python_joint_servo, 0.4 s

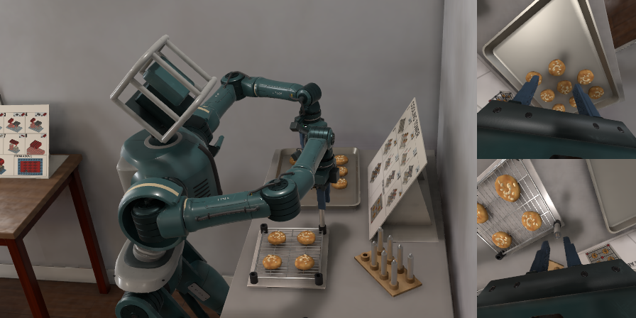R joints 95 -4 -90 74 -85 91 -85, 437 101 125, 0 0 -100, 28 96 0, 28. L joints 105 79 -99 112 -85 94 -102, 389 385 128, 0 0 -100, -71 71 0, 67. Torso joints 362. Base. Camera 539 -1399 1127, -19 85 -49, 98 16 -11
right.servo_j([1.661, -0.063, -1.568, 1.300, -1.481, 1.590, -1.489])
right.gripper.move(0.028)
left.servo_j([1.824, 1.380, -1.725, 1.948, -1.490, 1.641, -1.789])
left.gripper.move(0.067)
torso.move(0.362)
base.move(0.000, 0.000, 0.000)

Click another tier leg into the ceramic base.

right.servo_j([1.664, 0.070, -1.567, 1.223, -1.483, 1.612, -1.697])
